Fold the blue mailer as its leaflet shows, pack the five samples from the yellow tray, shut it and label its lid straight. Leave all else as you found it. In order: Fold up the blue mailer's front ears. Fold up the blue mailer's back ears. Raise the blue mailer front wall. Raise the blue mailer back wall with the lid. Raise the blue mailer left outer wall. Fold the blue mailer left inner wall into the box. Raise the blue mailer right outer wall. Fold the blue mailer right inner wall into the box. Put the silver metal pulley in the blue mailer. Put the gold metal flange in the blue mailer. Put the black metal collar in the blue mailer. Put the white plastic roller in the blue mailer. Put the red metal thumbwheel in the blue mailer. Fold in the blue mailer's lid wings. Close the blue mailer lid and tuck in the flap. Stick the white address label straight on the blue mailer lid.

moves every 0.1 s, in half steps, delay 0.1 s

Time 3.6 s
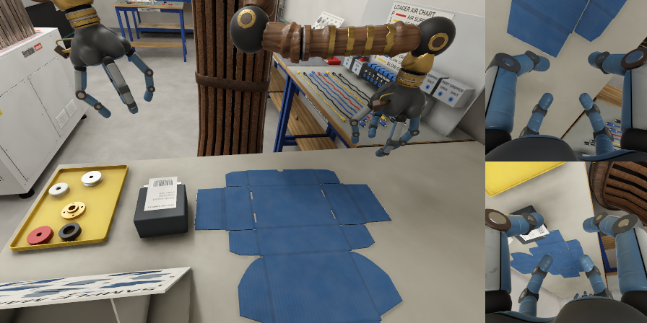C540 R430572392526597495580482557086t500442679i547500679m500547679r453500679e345513474 L608594393500600500402500518084t500558679i546500679m500454679r454500679e509531422

Rt500513499i487500499m500487499r513500499 Lt500487500i487500500m500513500r513500500
R501498504t500513499i487500499m500487499r513500499 L502498506t500487500i487500500m500513500r513500500
Rt500513500i487500500m500487500r513500500 Lt500487499i487500499m500513499r513500499
Rt500512500i488500500m500488500r512500500 Lt500487499i493500499m500507499r507500499
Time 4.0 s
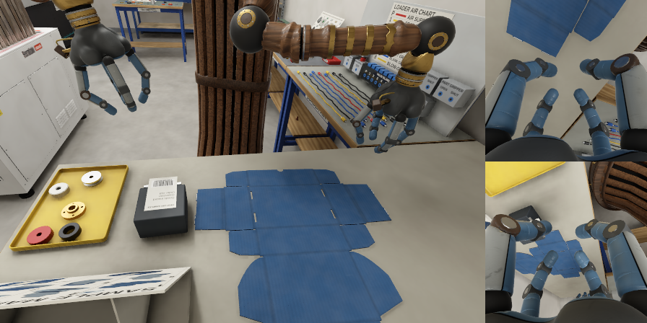C540 R430572392526597495580482557055t500458679i532500679m500533679r468500679e345513474 L608594394500600500402500518053t500541679i532500680m500469680r468500680e509531422

R501498502t500511500i495500500m500495500r505500500 Lt500487499i494500499m500506499r506500499
Rt500512500i495500500m500495500r505500500 Lt500489500i496500500m500504500r504500500
Rt500502500i497500499m500497499r503500499 Lt500500499i497500499m500503499r503500499
Rt500505497i487500494m500486494r513500494 Lt500495497i487500494m500513494r513500494
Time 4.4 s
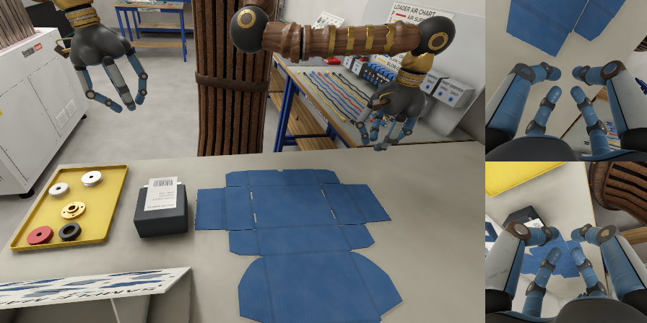C540 R430572392526597495580482557032t500472679i524500679m500524679r476500679e345513474 L608594394500600500402500518031t500526678i524500679m500476679r476500679e509531422

Rt500503500i499500500m500499500r501500500 L500500500t500497500i499500500m500501500r501500500
Rt500505499i495500498m500495498r505500498 L499500498498500501500t500498501
Rt500510496i489500494m500489494r511500494 L496500495t500500502i505500503r495500503
Rt500501501i504500502m500504502r496500502 L495500491498500501500t500499500i498500500m500502500r502500500
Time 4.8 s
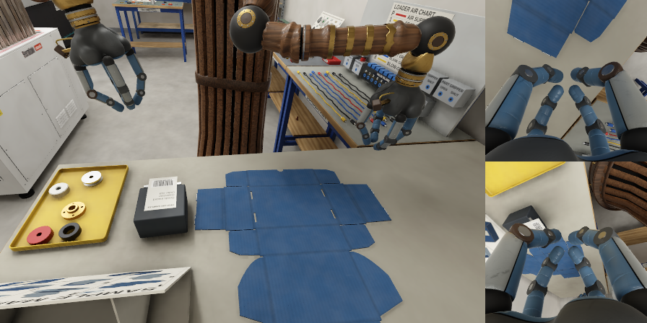C540 R430572392526597495580482557022t500476678i518500677m500518677r482500677e345513474 L608594393500600500402500518026t500524678i521500678m500479678r479500678e509531422

Rt500501500i501500500m500501500r499500500 L491502488496502501500t500492496i487500493m500513493r513500493e500504506
Rt500494504i510500505m500510505r490500505 L489502487495502504500t500498500i501500500m500499500r499500500e501506508
Rt500499501m500505502 L488502485495502504500t500497499i496500498m500503498r504500498e498504507
L484502480495502504500t500505503i508500504m500492504r492500504e496502506
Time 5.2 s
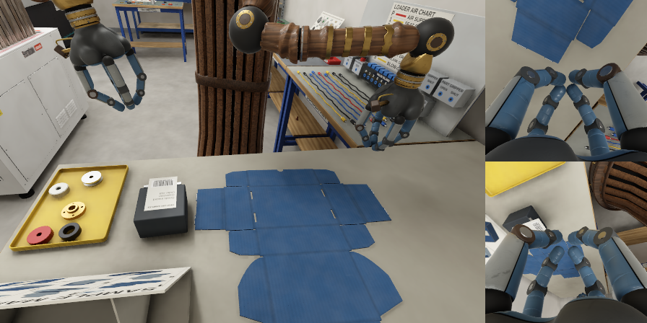C540 R430572392526597495580482557023t500477678i519500678m500519678r481500678e345513474 L606595390498600497402499519017t500520677i516500675m500484675r484500675e509531423

L481502477495502504500t500501500i502500501m500498501r498500501e496502506
L477502474493502505500t500502502i506500503m500495503r494500503e495502508
L474502471491502505500t500499501i503500502r497500502e495504508
L472502470492504507500r498500501e495504508
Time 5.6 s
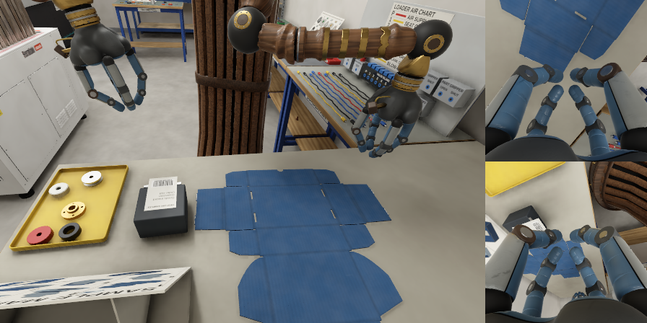C540 R430572392526597495580482557025t500477679i522500679m500522679r478500679e345513474 L601595384495600493402497521024t500523678i521500678m500479678r479500678e508532425

L466502468492504507500i501500500e495504510
L464502467490504508500e493504511
L461502465491504510500e495506510
L454502464490504512500e496506512
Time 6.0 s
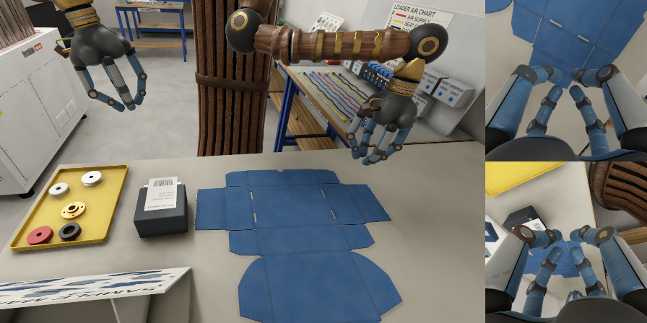C540 R430572392526597495580482557025t500477679i522500679m500522679r478500679e345513474 L593596376490599487403493524024t500522679i522500679m500478679r478500679e506533427

L450500463490504512500e495506515
L448500464490506512500e495506515
L443500464490506512500e495506515
L440498465490506514500e495506515
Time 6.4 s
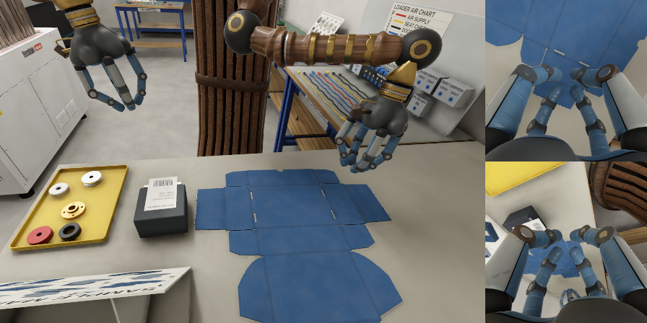C540 R430572392526597495580482557025t500477679i522500679m500522679r478500679e345513474 L581596367481596481405486528024t500522679i522500679m500478679r478500679e505534431

L433496465491508516500e496506517
L428496467490508519500e496508517
L424494469490508519500e496508519
L421492472493510520500e498508518
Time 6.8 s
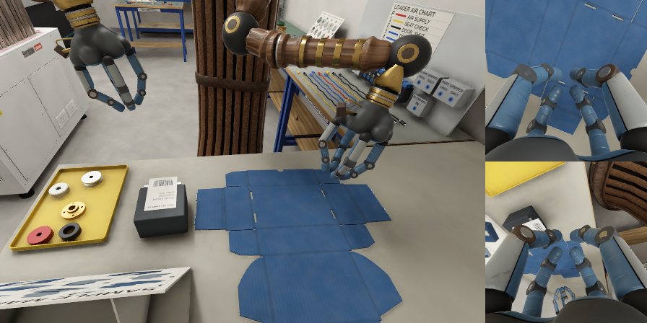C540 R430572392526597495580482557025t500477679i522500679m500522679r478500679e345513474 L565595359468592476409478535024t500522679i522500679m500478679r478500679e503536435

L417490474493510520500e498508518
L414488477493510522500e499508520
L412486482493512522500e501508519
L411484486494512524500e501510519
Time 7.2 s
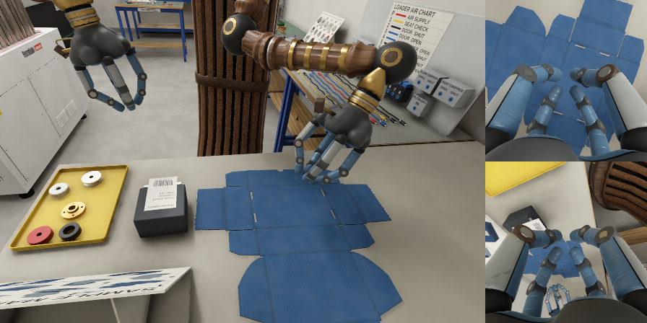C540 R430572392526597495580482557025t500477679i522500679m500522679r478500679e345513474 L546593353454585475416467542024t500522679i522500679m500478679r478500679e502538440

L410478489496512523500e503510518
L411474491496514523500e506510517
L414468492494516524500e512510515
L421462494493518522500e515512511
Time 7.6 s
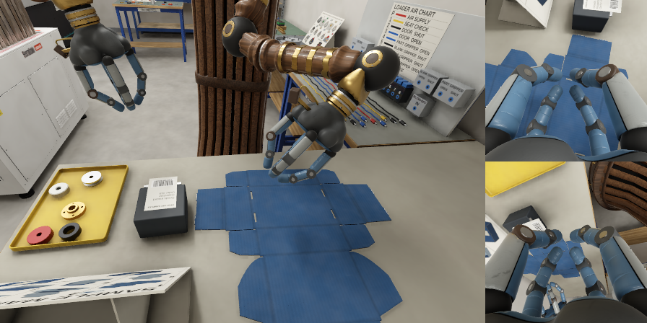C540 R430572392526597495580482557025t500477679i522500679m500522679r478500679e345513474 L525588350439576478427456552024t500522679i522500679m500478679r478500679e502540445

L438454489491516516500e521512505
L460450485489514511500e527512498
L484450480486512503500e531510492
L504454477483510500500e533508490
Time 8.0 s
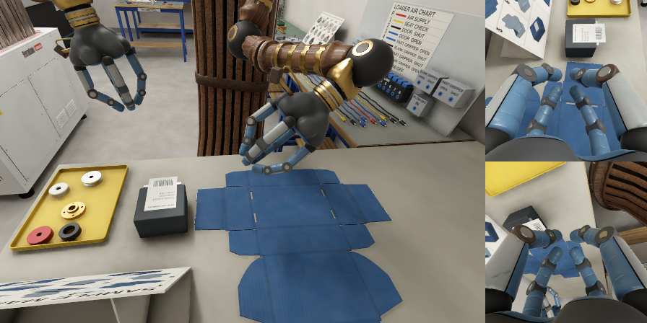C540 R430572392526596495580481557025t500477679i522500679m500522679r478500679e345513474 L512578347430569481438453563024t500522679i522500679m500478679r478500679e507543448

L515456477481508496500e534506487
L519458478483506494500e534506487
L522458479483506494500e534506489
L521460483483506494500e534508489
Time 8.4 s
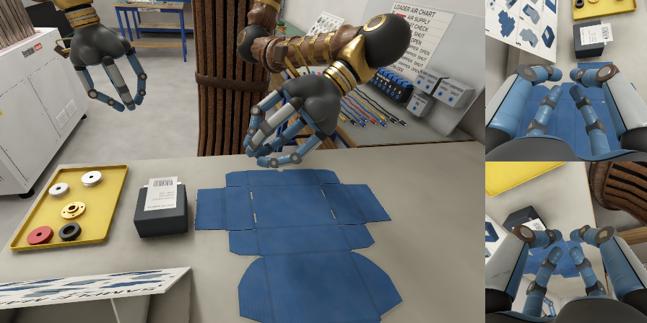C540 R430572392526596495580482557025t500477679i522500679m500522679r478500679e345513474 L515568341432570477440465572024t500522679i522500679m500478679r478500679e514545446

L518462487484506491500e533508492
L515464488484506491500e533508496
L510464492484508491500e533506498
L507468497485510493500e534506500
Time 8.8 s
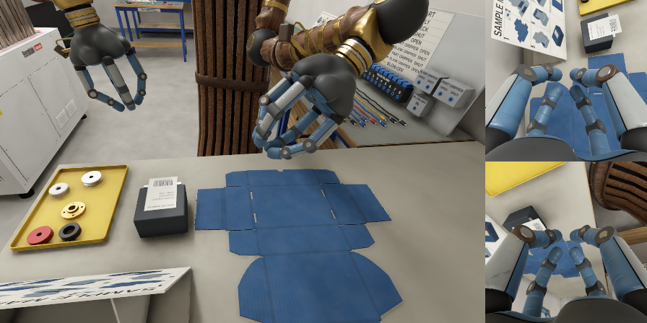C540 R430572392526597495580482557025t500477679i522500679m500522679r478500679e345513474 L518560337436571473442478578024t500522679i522500679m500478679r478500679e521547445

L504470500485510493500e532506501
L501474504486510492500e531508503
L498476507487510494500e532508505
L493480511487512494500e531508508
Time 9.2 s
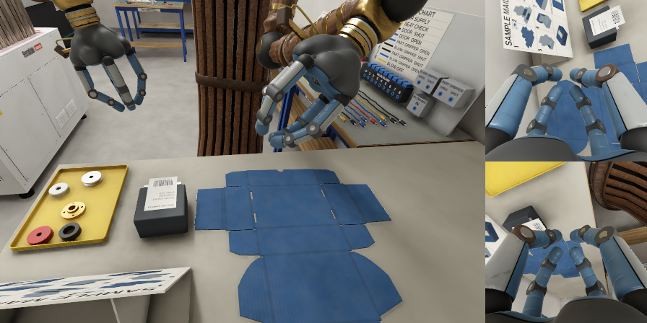C540 R430572392526597495580482557025t500477679i522500679m500522679r478500679e345513475 L518554337438573470447490585024t500522679i522500679m500478679r478500679e529549446

L490482514487512494500e530508510
L486484518490512495500e528508511
L483488522490514495500e526506513
L478492526490514497500e525506516
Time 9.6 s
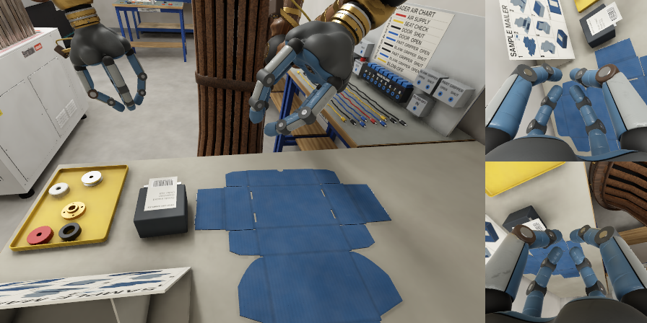C540 R430572392526597495580482557025t500477679i522500679m500522679r478500679e345513474 L515550340439573470455500589024t500522679i522500679m500478679r478500679e536551449

L475492529492514497500e523508517
L472494534492516497500e522508517
L471496537491516499500e520506520
L469496537492516501500e519506521
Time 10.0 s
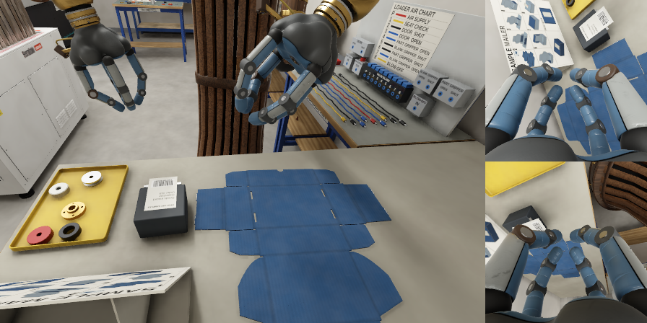C540 R430572392526597495580482557025t500477679i522500679m500522679r478500679e345513474 L509549347438574472466507594024t500522679i522500679m500478679r478500679e541553453

L471494537492518501500e515504516
L476492533491518499500e513502512
L480486527489516498500e511502507
L487482522487516499500e511502502
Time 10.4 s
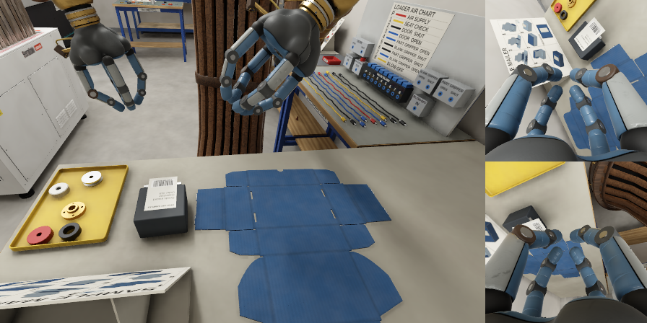C540 R430572392526597495580482557025t500477679i522500679m500522679r478500679e345513474 L502548354436572475478514597024t500522679i522500679m500478679r478500679e545554458

L496482517487516499500e512500498
L502480510486516497500e511498496
L507478506483516496500e512496491
L512476504481516494500e514498491
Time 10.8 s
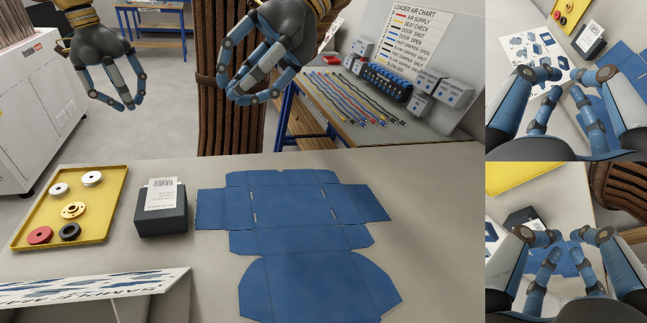C540 R430572392526597495580482557025t500477679i522500679m500522679r478500679e345513474 L501544356435571474490526596024t500522679i522500679m500478679r478500679e547554459

L514476503480516493500e514498491
L516476503482516492500e515496488
L517476504482514492500e517496489
L519478504482514492500e518498491
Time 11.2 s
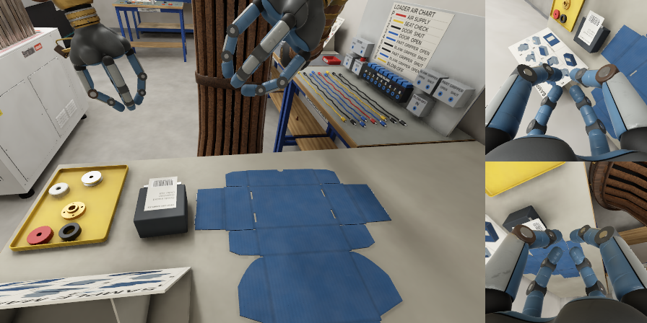C540 R430572392526597495580482557025t500477679i522500679m500522679r478500679e345513474 L504539357436571472504540592024t500522679i522500679m500478679r478500679e550554458

L519480506482516492500e518498491
L519480506482516492500e518498491
L518482508482516492500e519498493
L518484508483516489500e521496494
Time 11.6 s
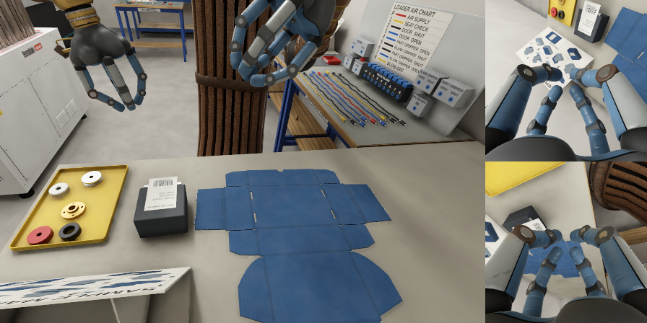C540 R430572392526597495580482557025t500477679i522500679m500522679r478500679e345513474 L507534357437571469517552584024t500522679i522500679m500478679r478500679e554553457

L518486508483514489500e521496494
L519486510484514491500e522498496
L519488512484516491500e522498496
L519488512485516489500e523496498
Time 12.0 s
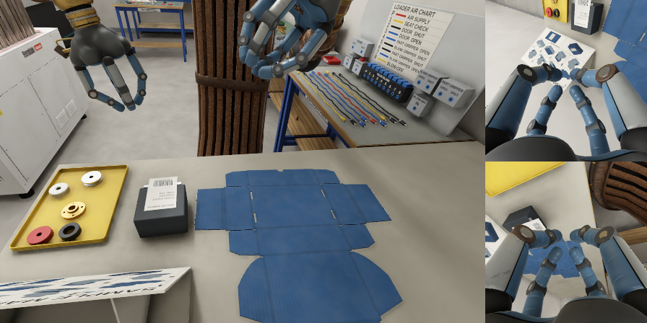C540 R430572392526597495580482557025t500477679i522500679m500522679r478500679e345513474 L511531359439572467530560574024t500522679i522500679m500478679r478500679e558553457

L518490513485516489500e523494498
L518492514485516489500e522496500
L519494516485516489500e522498502
L517494517488516490500e524496502
